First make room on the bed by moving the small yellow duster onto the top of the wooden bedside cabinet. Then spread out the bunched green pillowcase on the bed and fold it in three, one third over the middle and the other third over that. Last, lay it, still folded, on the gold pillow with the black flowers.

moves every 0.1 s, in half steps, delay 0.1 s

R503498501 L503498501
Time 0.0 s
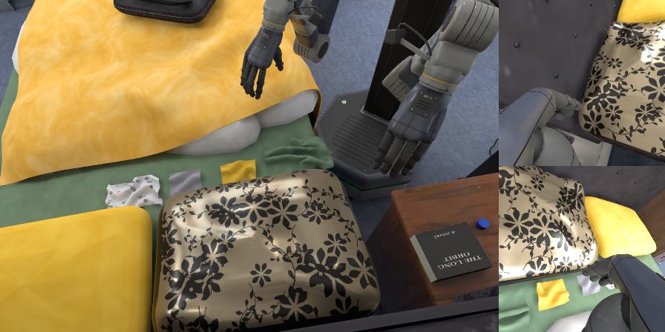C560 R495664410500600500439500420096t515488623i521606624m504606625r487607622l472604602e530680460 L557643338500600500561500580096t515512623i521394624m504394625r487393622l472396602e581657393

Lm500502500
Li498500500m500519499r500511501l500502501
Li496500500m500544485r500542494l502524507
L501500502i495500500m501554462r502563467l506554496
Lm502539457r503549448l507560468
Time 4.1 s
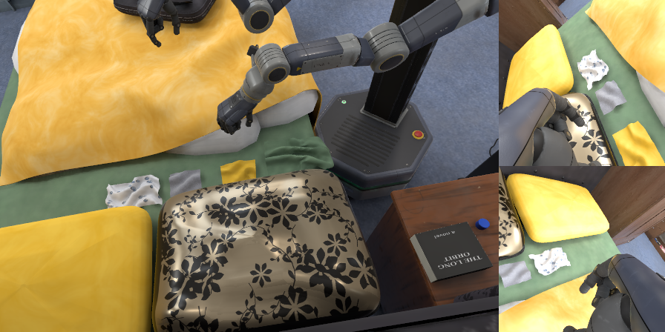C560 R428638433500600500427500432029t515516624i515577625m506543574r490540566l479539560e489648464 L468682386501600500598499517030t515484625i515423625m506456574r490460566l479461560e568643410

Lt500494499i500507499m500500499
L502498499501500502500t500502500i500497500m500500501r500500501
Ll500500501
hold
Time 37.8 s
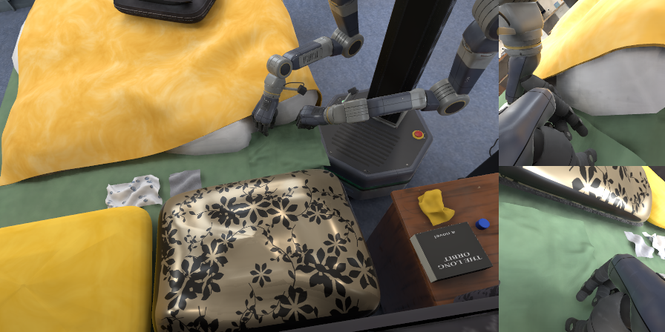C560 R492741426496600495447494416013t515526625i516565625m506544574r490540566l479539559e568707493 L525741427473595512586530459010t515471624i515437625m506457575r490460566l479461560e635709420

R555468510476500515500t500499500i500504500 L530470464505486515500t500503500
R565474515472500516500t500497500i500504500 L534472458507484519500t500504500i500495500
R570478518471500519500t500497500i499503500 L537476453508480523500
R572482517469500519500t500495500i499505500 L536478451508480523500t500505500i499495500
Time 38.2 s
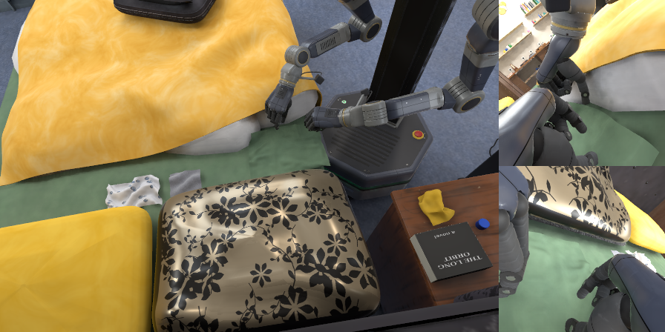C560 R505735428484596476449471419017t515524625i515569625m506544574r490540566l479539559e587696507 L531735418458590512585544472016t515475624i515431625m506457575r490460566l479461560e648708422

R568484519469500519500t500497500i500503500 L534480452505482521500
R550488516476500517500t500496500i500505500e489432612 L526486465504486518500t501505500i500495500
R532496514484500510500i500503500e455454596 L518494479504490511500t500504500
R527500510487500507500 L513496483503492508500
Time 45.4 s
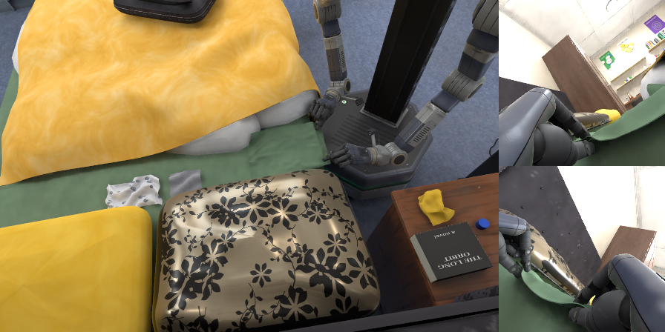C560 R536751430451542424478409464000t515539626i516553626m506543574r490540566l478539560e552696526 L541751393410542488542591506000t515460626i516444627m506456574r490460566l479461560e647708431

Rt502518493i503483494m500500497r500500497l501500497 Lt502481493i504522492m500500497r500500497l501500497
Rt502522491i503480492 Lt502479492i504524491m500500497r500500497
Rm500500497r500500497l501501497 Lm500500497r500500497l501499497
Rm500500497r500500497 Lm500500497r500500497
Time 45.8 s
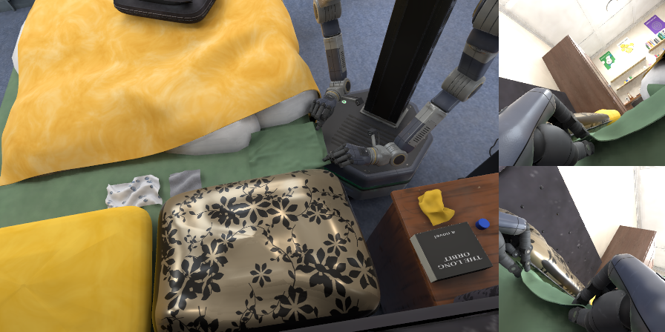C560 R536751430451542424478409464000t516538625i518551626m506544572r490540563l479539557e552696526 L541751393410542488541591506000t515460625i517446626m506456571r490460563l479461557e647708431

Rm500500497r500500497l500500498 Lm500500497r500500497l500500498
Rt501522492m500500497r500500497l500500498 Lm500500497r500500497l500500498
Rm500500497l500500498 Lm500500497l500500498
Rm500500497r500501497l500501498 Lm500500497r500499497l500499498
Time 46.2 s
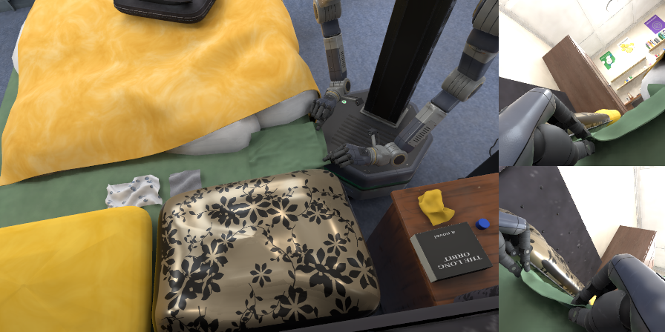C560 R536751430451542424478409464000t516539625i519551626m506544568r490540560l479540554e552696526 L541751393410542488541591506000t515460625i518446626m506456567r490460559l479460554e647708431

Rm500500497l500501498 Lm500500497l500499498
Rm500500497l500501498
Rm500501498r499501499 Lm500499498r499499499l500499499
Rl500501499
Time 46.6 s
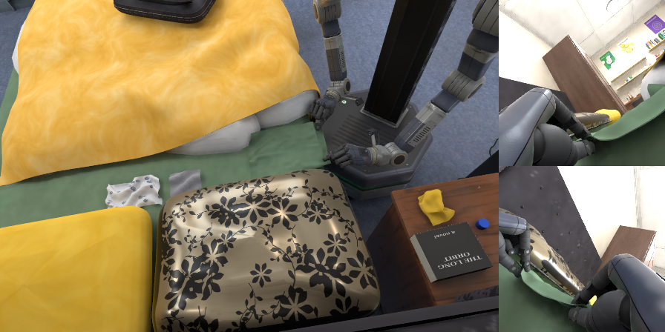C560 R536751430451542424478409464000t516539625i519551626m506544563r490541557l478541551e552696526 L541751393410542488541591506000t515460625i518446626m506455563r490459557l478459551e647708431

Rm500501499r500501499 Lr500498499
Rr500502499
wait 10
R504496501 L503500501
R509492501 L507496502
R514488504 L515490501
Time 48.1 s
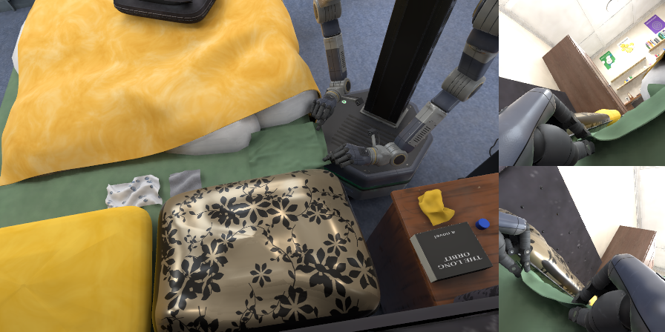C560 R537751430451542424478409464000t516539625i519551626m506545563r490543556l478542551e552696527 L541750393410542488542591506000t515460625i518446626m506455563r490457556l478458551e648707432

R517484505 L519484500
R514486504 L515486501
R509490501 L511490500
R504494501
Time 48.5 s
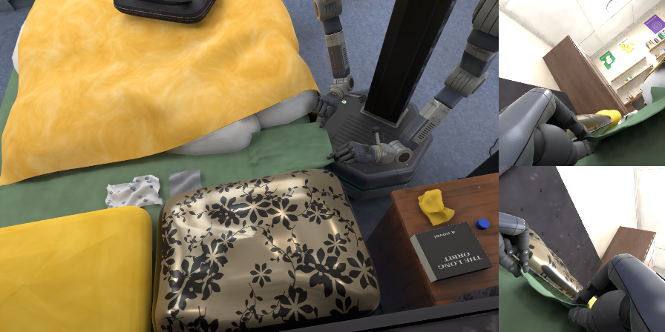C560 R540748431451542424478409464000t515539625i519551626m506545563r490543556l478542551e553694529 L544748393410542488542591506000t515460625i518447626m506455563r490457556l478458551e650706435

hold
L500498500
hold
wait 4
R509500501501498497500 L507500502499500498500
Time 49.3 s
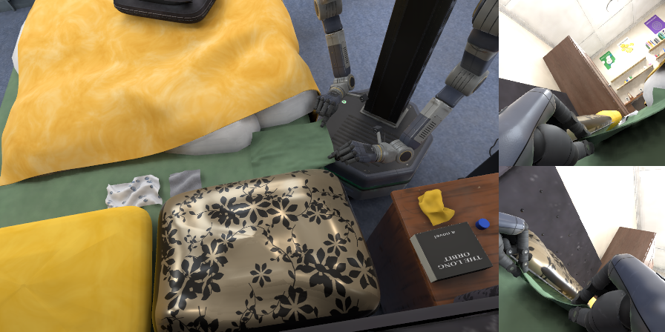C560 R540748431451542424478409464000t515539625i519551626m506545563r490543556l478542551e553694529 L545747393410542488542591506000t515460625i518447626m506455563r490457556l478458551e650706435

R516498503505498496500e494494506 L518498502500502494500
R527494505509496495500 L529496503500502489500
R536494506514494493500 L537494504501504485500e537484521
R540494505516494490500 L544492506502504482500
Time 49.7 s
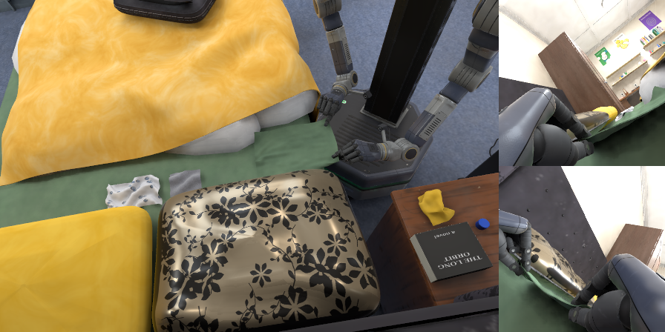C560 R546747432455549425475413457000t515539625i519551626m506545563r490543556l478542551e552692532 L550747394414549490549587506000t514460625i518447626m506455563r490457556l478458551e655704439

R542494506516494490500 L546492505502504480500
R542494506516494490500 L546494503502504480500
R540494505514494493500 L541494502502502482500
R529496505511496494500 L530496502502502489500
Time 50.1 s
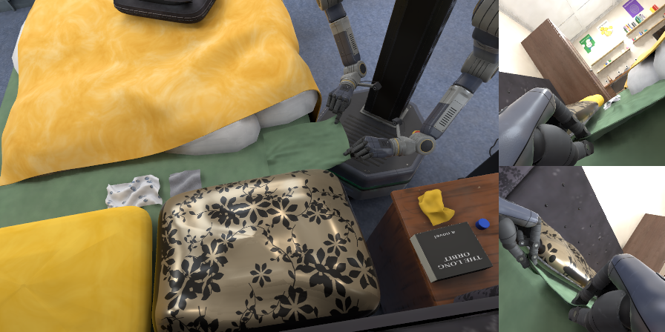C560 R555746433462561430472421446000t515539625i519551626m506545563r490543556l478542551e554687536 L561746395421561493561579506000t514460625i518447626m506455563r490457556l478458551e664699444

R518498504509496495500t502522492 L520498502502502493500
R509498501 L511498500
L504500499499500498500
hold
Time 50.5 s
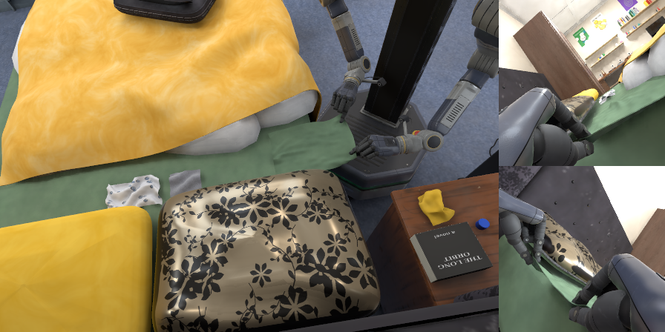C560 R558746434465564432471423443000t515539625i519551626m506545563r490543556l478542551e555686538 L563746396423564494564577506000t514460625i518447626m506455563r490457556l478458551e666698444

hold
hold
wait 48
Re529492505
Re549486506
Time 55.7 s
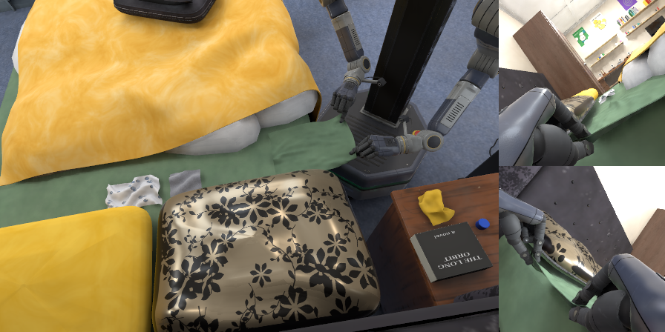C560 R558746434465564432471423443000t515539625i519551626m506545563r490543556l478542551e557685538 L563746395424564494564577505000t514460625i518447626m506455563r490457556l478458551e666698444

Re551486506
Re544486504 L500498500
R496494499503500497500 L496492499501502496500
R491486499506500494500 L491486499500506489500
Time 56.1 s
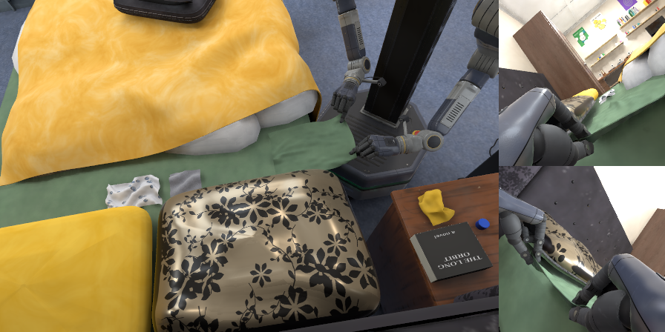C560 R557746434465565433470424442000t515539625i519551626m506545563r490543556l478542551e566682539 L563745396424565494565576505000t514460625i518447626m506455563r490457556l478458551e667698444

R486474496513498489500 L485476499500510481500
R479464495518496485500 L476466498500512475500e528500452
R472460493521496482500 L471460495498514471500
R467462490521498480500 L465458496498516469500
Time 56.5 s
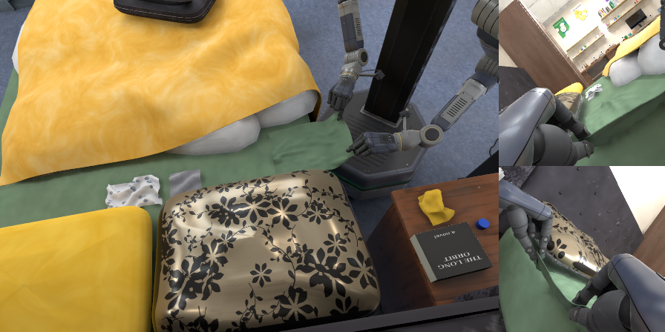C560 R553739433474576441464436432000t515539625i519551626m506545563r490543556l478542551e568674545 L559739395437578501577563498000t514460625i518447626m506455563r490457556l478458551e671698434

R461466491521498480500 L458462496498516469500
R457470492522496479500 L454470495499516466500
R454474491522496479500 L452478491499514466500
R454478491522496479500 L452482489499514466500
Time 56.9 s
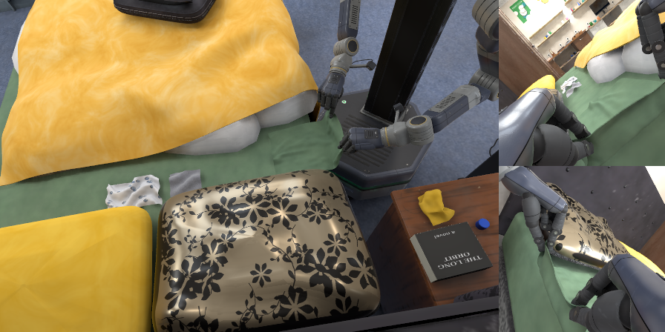C560 R544733431488588455457454422000t515539625i519551626m506545563r490543556l478542551e581669543 L549732394457590506589543487000t514460625i518447626m506455563r490457556l478458551e658705425

R454484491522496479500e602530411 L452488491498514465500
R454492491522496479500e567554402 L453494493498514465500
R455504493522496479500e526572406 L453502493499516466500
R456510494522496479500e490582417 L454508495499516466500
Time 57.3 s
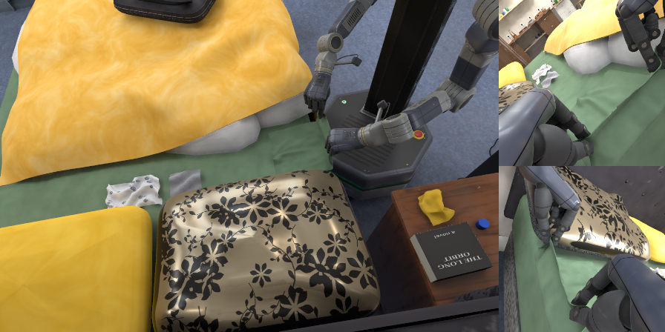C560 R534732429503595470454474415000t515540625i519551626m506545563r490543556l478542551e596680523 L540732393483598509595519476000t514460625i518447626m506455563r490457556l478458551e631709422

R458514494524496479500e460584427 L454512495497516467500
R460516495524496479500e441580434 L456514494497516467500
R462520494522496479500 L458518496497516467500
R466524495522496479500 L463522496498516469500
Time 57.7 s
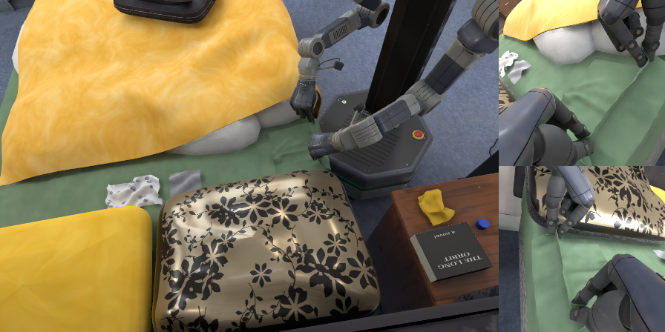C560 R526735428518597487454497411000t515540625i519551626m506545563r490543556l478542551e585697508 L531735392509599508593494464000t514460625i518447626m506455563r490457556l478458551e608705418

R471528495522496479500 L469526496498516471500
R477530495521496482500 L474528499498514471500
R484524497516498486500 L482522498498510477500
R489514500512498492500 L489514498497508486500
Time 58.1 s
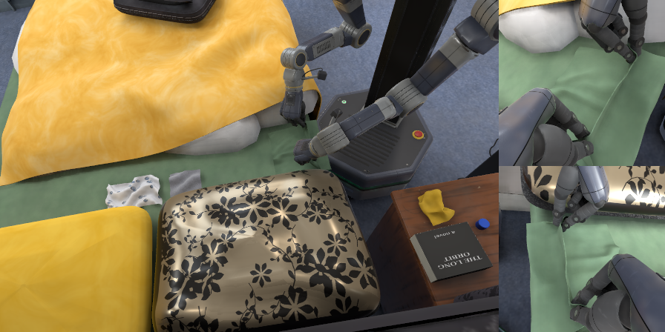C560 R520741428532595502457516411000t514540625i519551626m506545563r490543556l478542551e572705498 L526741391531595506586475455000t514460625i518447626m506455563r490457556l478458551e595697413

R496508501507498495500 L496508499
L499502498
hold
hold
hold
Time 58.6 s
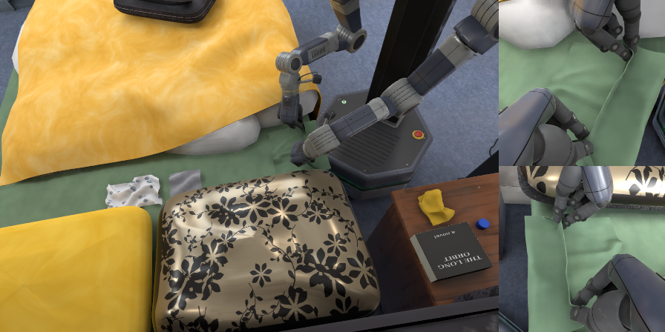C560 R520742428534594505457520412000t514540625i519552626m506545563r490543556l478542551e569706497 L525742391534594504584472453000t514460625i518447626m506455563r490457556l478458551e593696412

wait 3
R502498499500500500500 L502498499500500500500
hold
R503500501 L500500500
hold
